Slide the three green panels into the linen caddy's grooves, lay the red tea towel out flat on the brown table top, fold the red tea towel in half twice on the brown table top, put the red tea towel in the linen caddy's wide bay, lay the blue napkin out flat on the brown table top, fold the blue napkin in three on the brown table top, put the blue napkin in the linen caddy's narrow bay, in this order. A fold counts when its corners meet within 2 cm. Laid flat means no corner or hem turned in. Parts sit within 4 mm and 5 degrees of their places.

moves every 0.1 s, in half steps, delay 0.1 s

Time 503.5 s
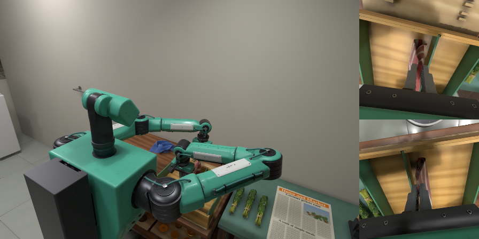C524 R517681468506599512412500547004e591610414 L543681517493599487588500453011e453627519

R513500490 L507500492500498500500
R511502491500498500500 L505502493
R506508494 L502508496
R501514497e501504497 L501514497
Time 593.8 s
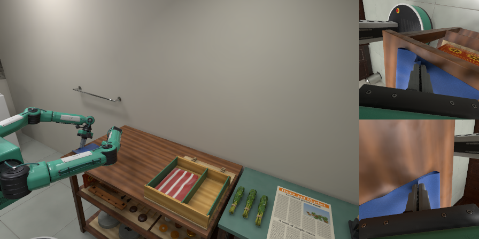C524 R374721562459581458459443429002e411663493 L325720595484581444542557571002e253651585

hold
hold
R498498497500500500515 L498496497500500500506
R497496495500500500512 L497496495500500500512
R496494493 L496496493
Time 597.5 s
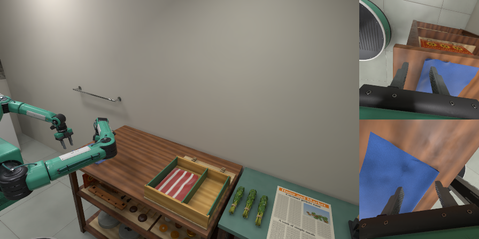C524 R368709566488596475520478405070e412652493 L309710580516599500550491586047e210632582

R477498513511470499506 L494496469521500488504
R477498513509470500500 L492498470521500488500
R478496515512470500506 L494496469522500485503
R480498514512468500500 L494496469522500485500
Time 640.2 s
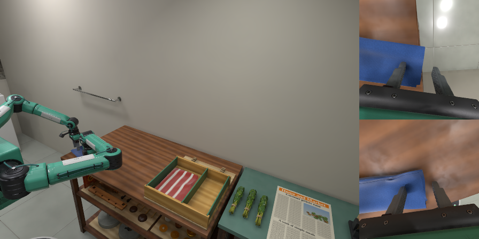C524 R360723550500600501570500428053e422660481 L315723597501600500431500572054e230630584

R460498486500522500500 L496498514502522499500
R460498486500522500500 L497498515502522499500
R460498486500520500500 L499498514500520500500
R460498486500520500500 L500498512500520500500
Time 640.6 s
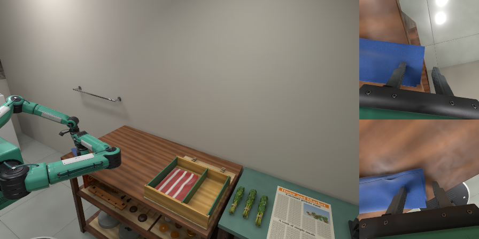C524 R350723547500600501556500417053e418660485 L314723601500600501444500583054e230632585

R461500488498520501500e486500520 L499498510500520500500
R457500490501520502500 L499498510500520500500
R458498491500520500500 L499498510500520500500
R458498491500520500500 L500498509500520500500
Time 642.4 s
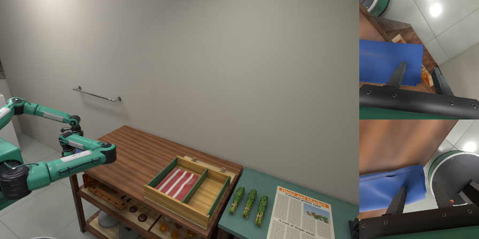C524 R331723543500600501526501403053e410662494 L315723606500600500474500597054e230635585

R501502497514500504500 L501500497485500494500
R499502498519500505500 L501502497480500493500
R500504500525500507500 L499504498475500493500
R502506499530500508500 L499506498471500493500e505532504
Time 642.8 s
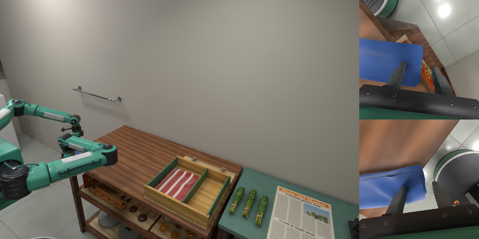C524 R331724544497599514526514404053e414664490 L315724606504599486475514596054e228640586

R500506500533500509500 L500506496468500493500
R500506500534500508500 L502506495467500491500
R498506501535500510500 L502506495465500490500
R498506501535500510500 L502506495465500490500
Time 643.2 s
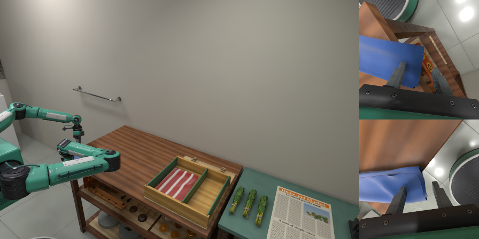C524 R331725544491594534524535410053e419667484 L315725606509594467476534591054e228646587

R499506503537500509500 L501506493465500490500
R499506503535500510500 L501504493466500492500
R499504503533500509500 L501504493467500491500
R498502504532500507500 L502502492470500492500
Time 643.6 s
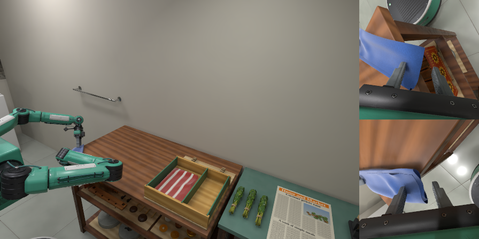C524 R331727545485581557521559422053e423676474 L315727605515581443479559578054e231656587

R496500505529500507497 L500500491473500492496
R498498505522500506500 L501498490478500494500
R498496505519500505494e502520478 L501496490482500496490
R498494504514500504500 L501494490487502498500
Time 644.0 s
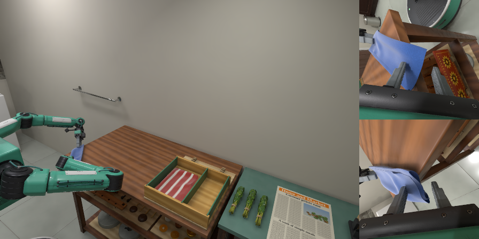C524 R331727546481567572517574435050e425685467 L315727604520567429483574565054e234663587

R498492504508500502493 L500494491492500498483
R498492504 L501492493
R498494504 L499492494500500500500
R498494501 L500494496
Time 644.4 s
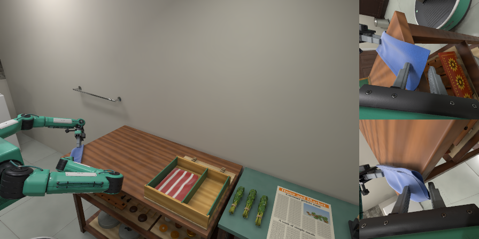C524 R330726547480562576516579440037e425686465 L315726602521562424484579560037e235665587

hold
hold
R499500498500500500493 L499496498500500500493
hold
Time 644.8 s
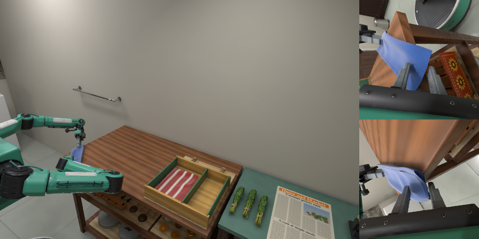C524 R330726548480562576516579441037e425686465 L316726602520562424485579560037e235664587

hold
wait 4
R501494497 L500496496
R501490497500500500493 L501492493500500500495
R501486497 L500488496
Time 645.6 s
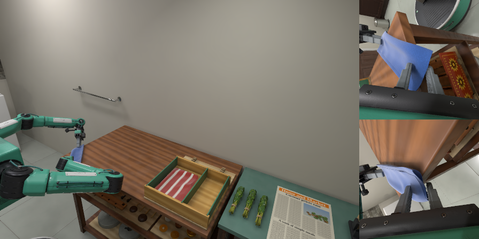C524 R330725548480562576516579440030e425686465 L316725602520562424484579560030e235664587

R500486496502500499497 L499486498500500500492
R500486496 L499486498
R501486497500500500494 L501486497500500500495
R500488500 L501486497
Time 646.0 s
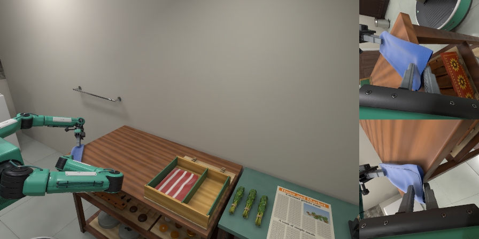C524 R330723547480561576516579441020e425685466 L316723602520562424484579560020e234663587

R500490500500500500497 L502488495500500500496
R499492498 L501492493
R500492500 L501494493
hold
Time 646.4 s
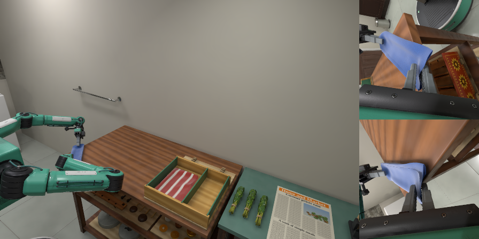C524 R330721547480561576516579441011e425683466 L316721601520562424484579560011e234662587

hold
R499500498500500500497 L499498498500500500497
R499500498500500500497
R498500497 L499498498
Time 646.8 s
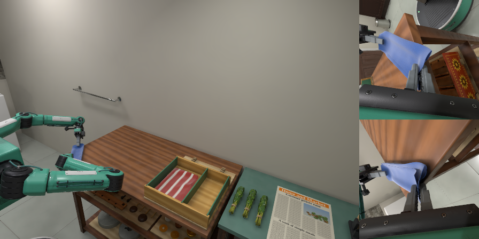C524 R330721548480561576516579441007e425683466 L316721601520562424484579560007e234662587

hold
hold
R499498498500500500495 L499498498500500500495
hold
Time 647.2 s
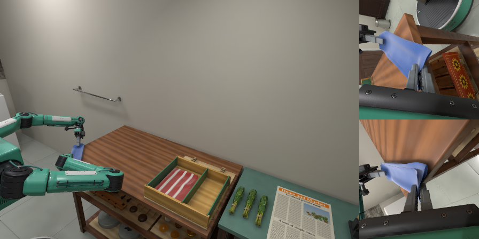C524 R330721547480562576516579441007e425683466 L316721601520562424484579560007e234662587

hold
hold
hold
R501498497 L499498498
R500494500 L501494497
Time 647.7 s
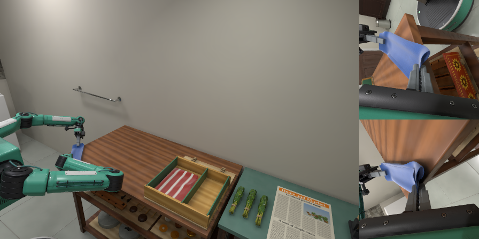C524 R330721547480561576516579441003e425683466 L316721601520561424484579559003e234662587

R500486500 L501488497
R499480498 L500480496
R499472498 L500470496
R498466501 L498466497
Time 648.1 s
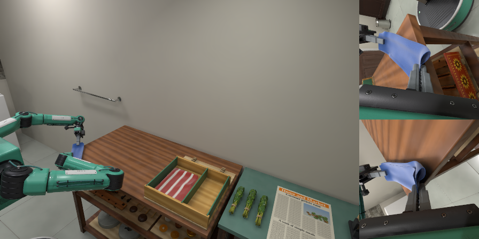C524 R330718548480562576516579440003e425682467 L316718601520562424484579560003e233661587

R495462503500502500500 L497462499503502501500
R490460506497504499500e492470530 L498458504504504500500e509474500
R484458509495506498500 L498456508505506502500
R480460509495508498500 L496458509505508502500
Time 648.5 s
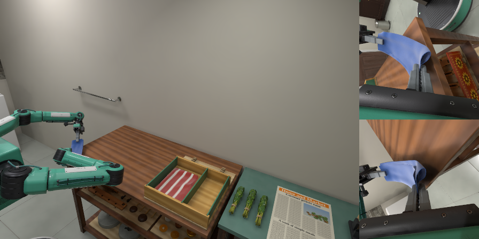C524 R329710549481563576515578439003e425677470 L316710601519563425485578561003e232656587

R478462510495510498500 L495462512507510501500
R478462510492510498500 L494462515508510502500
R476464511492510498500 L494464515508510502500
R476462511492510498500 L495464512508510502500
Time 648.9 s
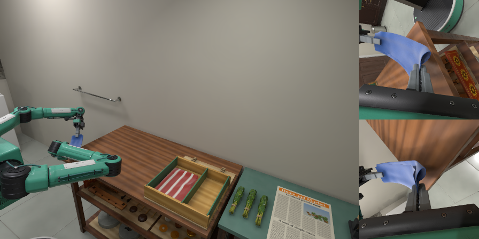C524 R324702551487567573512574434003e420671481 L315702605513567427489574566003e235651587

R476464511493510499500 L495464512510510501500
R476464511493510499500 L494464513510510501500
R478464510493510499500e472466539 L495462512507510501500
R480462509493508499500 L496462509507508501500
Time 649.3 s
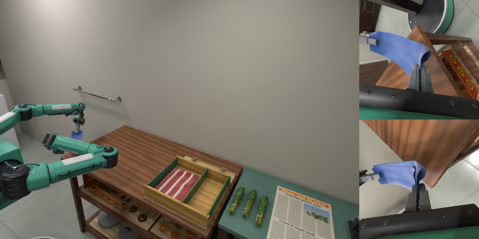C524 R319695554493571570507570429003e413665491 L314695608507572431493570572003e237646587

R485464506493506499500 L497464506505506502500
R489466504496504500500 L498466504504506500500e516478496
R494474501498504501500 L499472503
R498478501 L500476500
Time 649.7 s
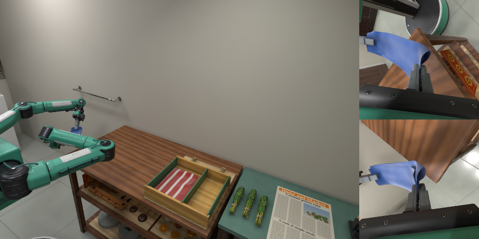C524 R316688556496574567504567426003e408658497 L313688610504574433497567574003e240642586

R500484500 L499486498
R499490498 L499490498
hold
hold
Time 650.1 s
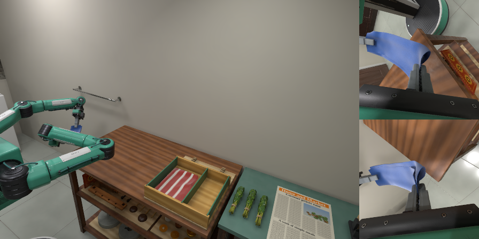C524 R316685556496574567504567426003e407656498 L313685611504574433497567574003e240640586

R501498497
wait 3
L500498496
L502496495
L502496495
hold
hold
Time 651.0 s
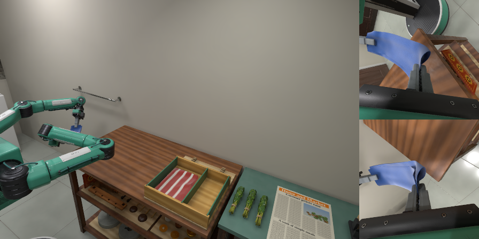C524 R316685556496574567504567426003e407656498 L313685610504574433497567574003e240640586

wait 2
B501499499
B503495497
R501498497 B505489495
B508483492
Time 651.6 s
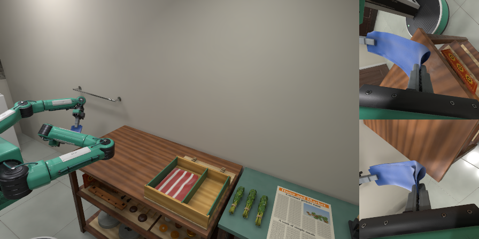C524 R317685556497574567504567426003e408656497 L314685610504574433497567574003e242640586

B511477488
L502498496 B514472485
B517466483
B519461480
